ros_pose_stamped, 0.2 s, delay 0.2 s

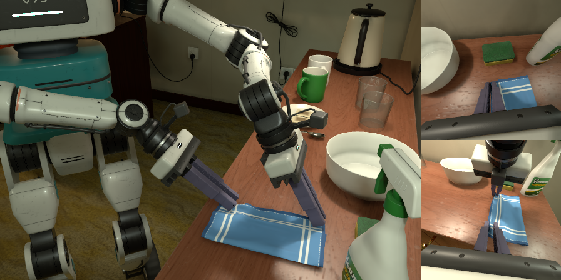R 507 293 817, 49 62 -61, 80 -60 4, 13. L 615 428 817, 35 36 -86, 76 -65 4, 7. Camera 1045 33 1315, -80 32 -51, 37 93 0
right_pose: {position: {x: 0.5068, y: 0.2927, z: 0.8174}, orientation: {x: -0.798, y: -0.410, z: -0.401, w: 0.183}}
right_gripper: {position: 0.0133}
left_pose: {position: {x: 0.6149, y: 0.4280, z: 0.8173}, orientation: {x: -0.875, y: -0.406, z: -0.245, w: 0.093}}
left_gripper: {position: 0.0067}

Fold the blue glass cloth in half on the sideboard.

right_pose: {position: {x: 0.5091, y: 0.2914, z: 0.8136}, orientation: {x: -0.801, y: -0.409, z: -0.397, w: 0.182}}
right_gripper: {position: 0.0037}
left_pose: {position: {x: 0.6162, y: 0.4277, z: 0.8133}, orientation: {x: -0.876, y: -0.407, z: -0.240, w: 0.093}}
left_gripper: {position: 0.0014}
